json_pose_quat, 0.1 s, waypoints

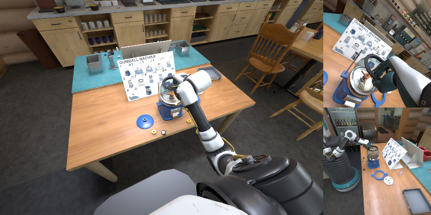R 506 -331 258, 26 -4 -97, 95 -15 26, 0, tips 16 37 123, 23 52 124, 7 53 124, -10 40 63, -22 40 57. Base. Head -25 48. Camera 83 -37 711, 57 -28 -77, -42 -91 2
{"arm": {"position": [0.506, -0.331, 0.258], "rotation": [0.099, 0.755, 0.643, 0.085], "gripper": 0.000, "thumb": [0.016, 0.037, 0.123], "index": [0.023, 0.052, 0.124], "middle": [0.007, 0.053, 0.124], "ring": [-0.010, 0.040, 0.063], "little": [-0.022, 0.040, 0.057]}, "base": [0.000, 0.000, 0.000], "head": [-0.435, 0.838]}

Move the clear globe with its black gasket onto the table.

{"arm": {"position": [0.506, -0.331, 0.265], "rotation": [0.111, 0.753, 0.641, 0.098], "thumb": [0.021, 0.079, 0.097], "index": [0.018, 0.029, 0.112], "middle": [0.004, 0.031, 0.110], "ring": [-0.010, 0.040, 0.060], "little": [-0.021, 0.041, 0.054]}, "head": [-0.432, 0.839]}
